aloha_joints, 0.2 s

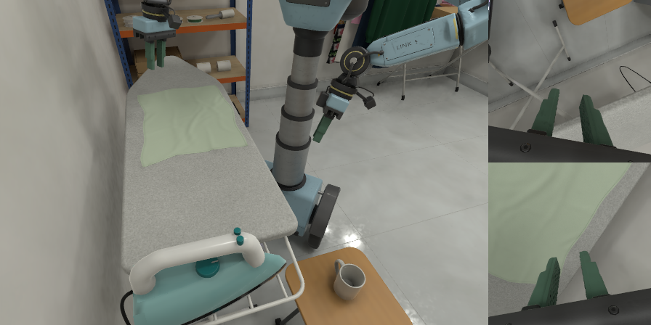R joints 83 57 -86 107 -105 89 -38, 461 -310 1069, 14 -12 -98, 99 -3 14, 27. L joints 86 48 -124 124 40 -50 18, 379 171 930, 34 -19 -92, 93 21 30, 28. Torso joints 409. Camera 1042 282 1379, -67 -35 -65, -47 88 1
[1.497, 0.838, -2.169, 2.168, 0.692, -0.878, 0.316, 0.25, 1.441, 1.001, -1.510, 1.873, -1.836, 1.545, -0.655, 0.25, 0.409]

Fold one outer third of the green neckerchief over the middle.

[1.527, 0.782, -2.202, 2.185, 0.687, -0.854, 0.229, 0.25, 1.419, 1.033, -1.510, 1.895, -1.868, 1.534, -0.500, 0.25, 0.409]
